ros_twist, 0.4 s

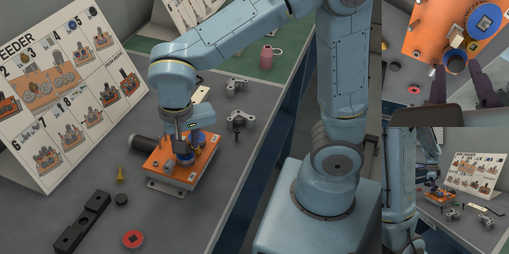R 362 218 92, 0 0 -100, -73 -68 0, 32. Camera 63 773 698, 33 -68 -66, -91 -41 -3

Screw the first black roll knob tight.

twist: {linear: {x: -0.025, y: 0.010, z: -0.001}, angular: {x: 0.00, y: 0.00, z: 1.89}}
gripper: {position: 0.032}
